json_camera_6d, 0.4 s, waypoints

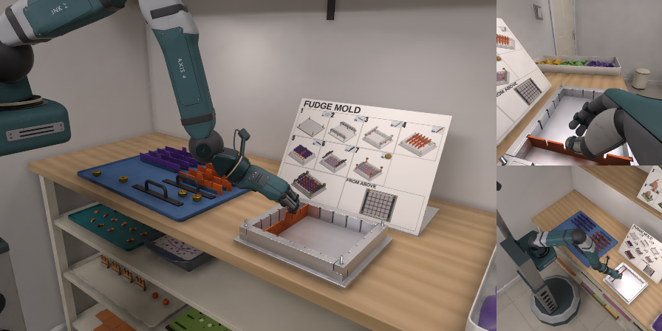R 92 90 914, 46 56 69, 70 26 -67, 11, tips 15 34 124, 24 60 125, 6 59 126. Base. Camera 1309, 0 -95 -33
{"arm": {"position": [0.092, 0.090, 0.914], "rotation": [0.552, -0.790, 0.267, 0.696, 0.259, -0.670], "gripper": 0.011, "thumb": [0.015, 0.034, 0.124], "index": [0.024, 0.060, 0.125], "middle": [0.006, 0.059, 0.126]}, "base": [0.000, 0.000, 0.000]}

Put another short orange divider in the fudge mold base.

{"arm": {"position": [0.066, 0.048, 0.996], "rotation": [0.377, -0.717, 0.587, 0.893, 0.113, -0.435], "gripper": 0.010, "thumb": [0.015, 0.034, 0.124], "index": [0.024, 0.060, 0.125], "middle": [0.006, 0.060, 0.125]}, "base": [0.000, 0.000, 0.000]}
